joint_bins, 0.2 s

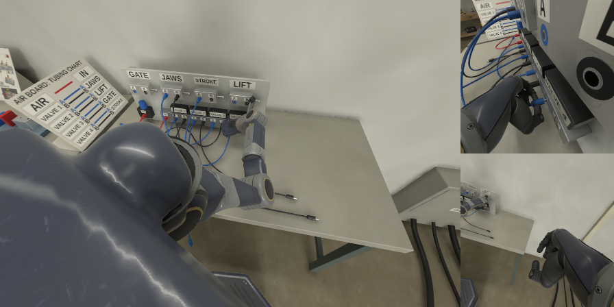R joints 85 85 -43 61 119 -109 -33, 380 -474 1271, 1 45 -90, 82 51 26, 10, tips 17 29 106, 18 64 108, 6 44 74, -10 40 66, -21 39 59. L joints 2 46 51 56 -74 -65 107, 519 568 898, 37 31 -88, 64 -77 0, 1, tips 17 -35 105, 18 -58 107, 7 -45 63, -10 -43 56, -22 -42 50. Torso joints 658. Base. Head 50 50. Camera 82 57 1515, 41 49 -77, 77 -64 0

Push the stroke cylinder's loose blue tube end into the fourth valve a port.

128 128 128 128 128 128 128 25 128 128 128 128 128 128 128 128 128 128 128 128 128 128 128 132 132 126 122 126 128 130 0 128 128 128 128 128 128 128 128 128 128 128 128 128 128 128 128 128 128 128 128 128
